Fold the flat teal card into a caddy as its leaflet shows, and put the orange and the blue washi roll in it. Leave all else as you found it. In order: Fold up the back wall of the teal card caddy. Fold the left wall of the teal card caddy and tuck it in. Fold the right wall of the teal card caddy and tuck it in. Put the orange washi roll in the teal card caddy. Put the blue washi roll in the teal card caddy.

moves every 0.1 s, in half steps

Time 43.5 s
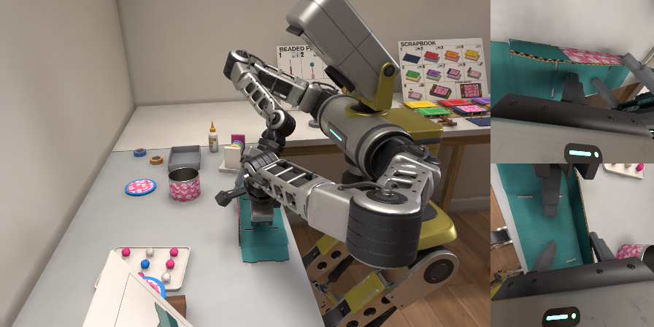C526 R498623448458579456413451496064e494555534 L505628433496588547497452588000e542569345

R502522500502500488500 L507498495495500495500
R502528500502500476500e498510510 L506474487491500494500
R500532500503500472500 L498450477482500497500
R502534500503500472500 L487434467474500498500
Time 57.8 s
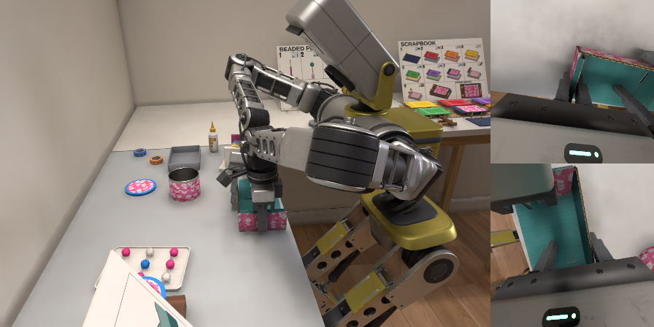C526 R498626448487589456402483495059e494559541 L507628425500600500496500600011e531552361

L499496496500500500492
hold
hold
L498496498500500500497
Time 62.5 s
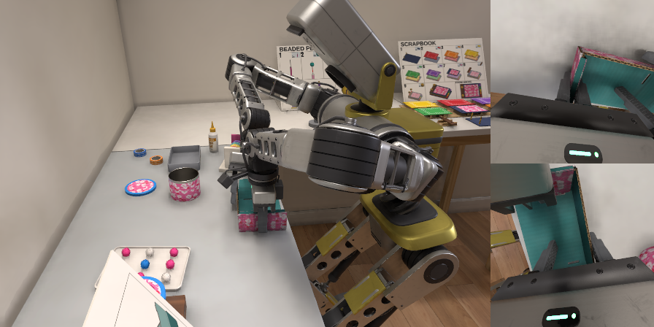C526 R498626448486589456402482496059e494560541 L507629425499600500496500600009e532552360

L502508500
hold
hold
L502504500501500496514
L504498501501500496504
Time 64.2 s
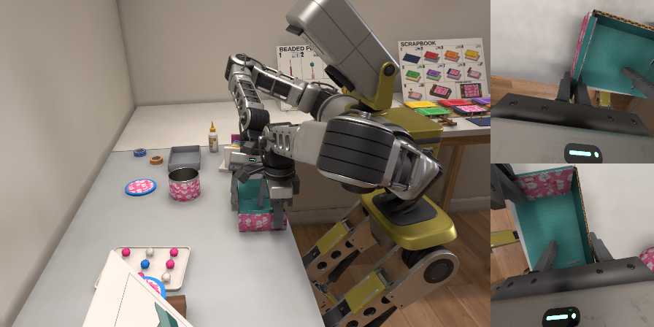C526 R498626448487589456402483495059e494559541 L516626425500600500495500600009e535549359

R498520502503502505504
R496500501
R495472503503500505506 L500502498500500498497
R493432505
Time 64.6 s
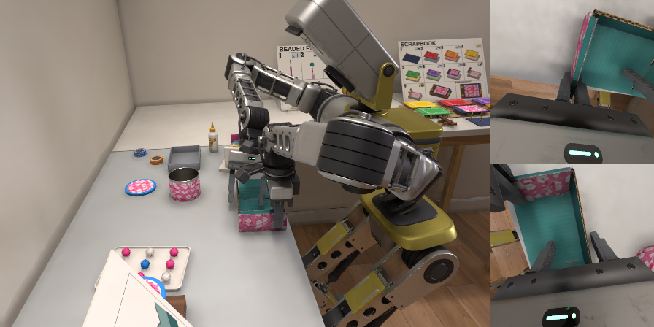C526 R497624448486589457402482496067e495558541 L516626425500600500496500600008e535549359

R487412508500500500512
R471436505504502488500 L500502500
R454470498510500475513
R447492489513500470500e481516468
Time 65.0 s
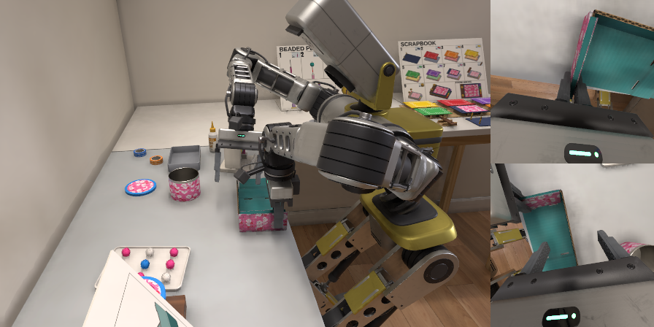C526 R493611449491591459401488496091e496556542 L517626425500600500495500600008e535549359

R448500481513500468514e478516452
R449508463515500470500e473516420
R455514442519498473504
R481514422517498481500
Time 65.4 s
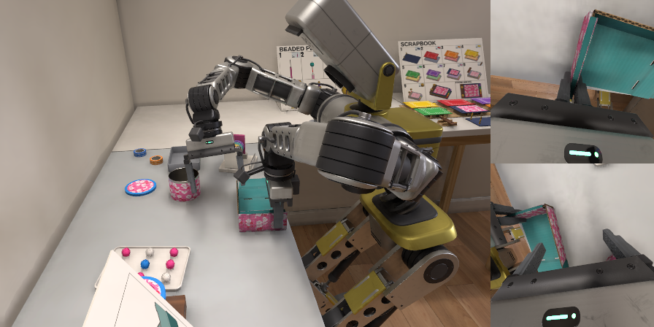C526 R480611441516595472401515495110e491559526 L516626425500600500495500600008e535549359

R504514414514498488500
R518522426509500493500
R521528449507500497500e506506440
R512520476
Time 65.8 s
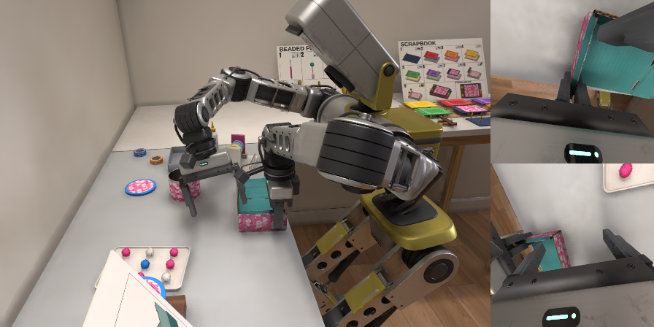C526 R483616426523595481403523495110e490562506 L516626425500600500496500600008e535549359

R504506490
hold
hold
R500510498
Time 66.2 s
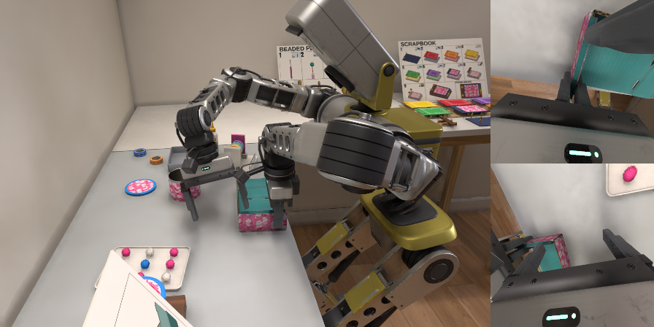C526 R484616424523595481403522495110e491562504 L516626425500600500495500600008e535549359

R501518494 L500502502
R501520496 L500508502
R500520498 L500514500
R500526498500500500500 L500520500
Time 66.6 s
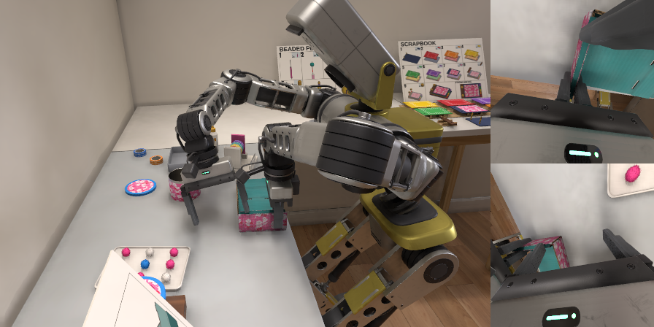C526 R484619424524595480403523495110e490564504 L516626425500600500495500600009e535549359

R500532498 L500526500
R498530498 L500524500500500498504
hold
hold
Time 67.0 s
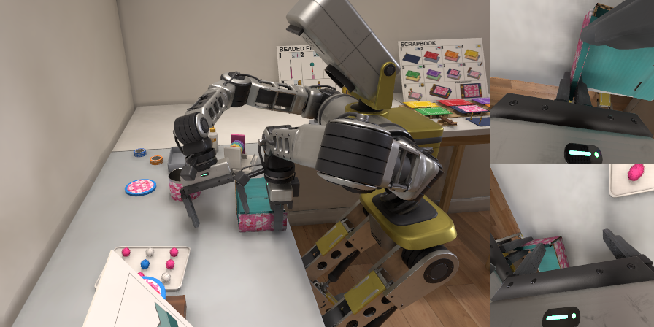C526 R484620424526594480404526495110e490566504 L516627425500600500495500600010e534550359

hold
hold
hold
R501500496 L500512500
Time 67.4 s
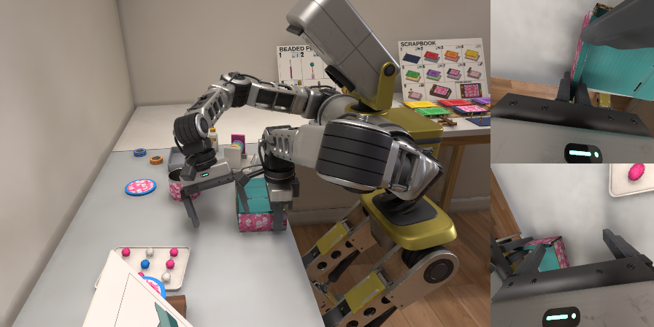C526 R484620424526594480404526495110e490566504 L516628425500600500495500600009e534550359

R500476500502502511495 L500508502
R487450518501506516500
R473442538502514523492e513440543 L498508498
R477460539503524517500 L493506479
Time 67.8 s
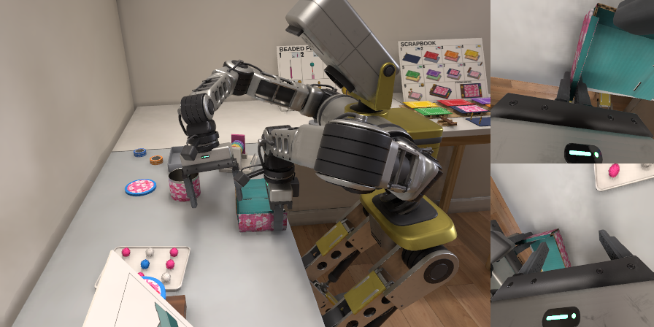C526 R481610429513597480401514502096e492558508 L516627425500600500495500600009e534550359

R489482529507532507492 L489506456
R494494521508534501500 L487506445
R497496518506534499492 L489506443
R497498520506536499500 L489506441
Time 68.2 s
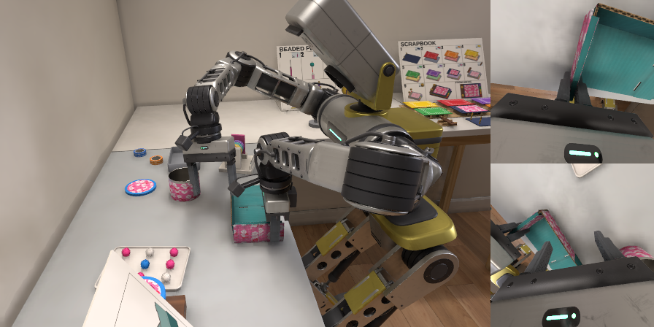C526 R480609434507598482405512529081e493553513 L514628414500600501495499600009e542554351

R499498520506536499492 L487506441498500500500
R499496518506536499500e511478510 L487506443e537516474
R497498518507536497492e511478506 L488506449e534512479
R497500518507534497500 L491504466
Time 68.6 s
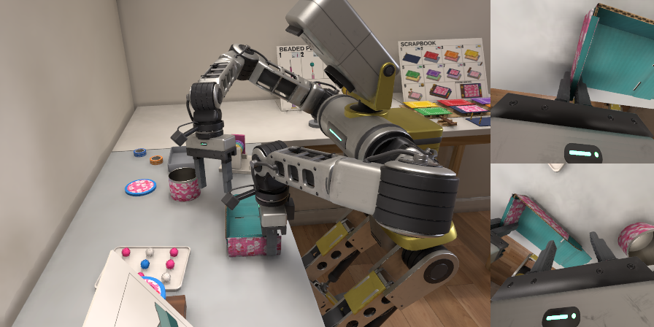C526 R480608438504599485417511554065e495549515 L511628403500600500495500600009e550558345

R497500518506534499492 L496504487498500500517
R499502516506536499500
R500504514506536499492 L500500502
R500506512506534499500 L498482502
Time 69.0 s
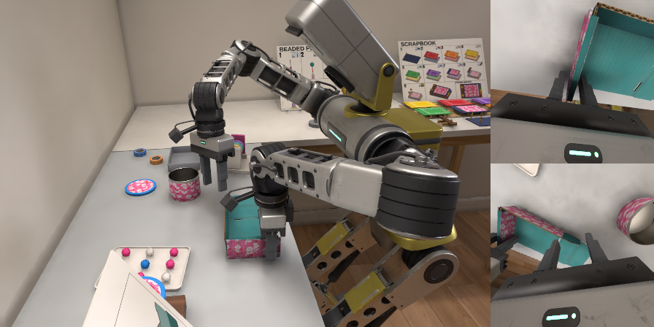C526 R479608441502599489432509573049e497546517 L511628402500600500495500600026e551558344

R500506512506534499492e509484495 L496464499
R500506512508536499500 L496458499
R500506512508536499492 L496460501
R500508512506534499500 L494460501502504500500
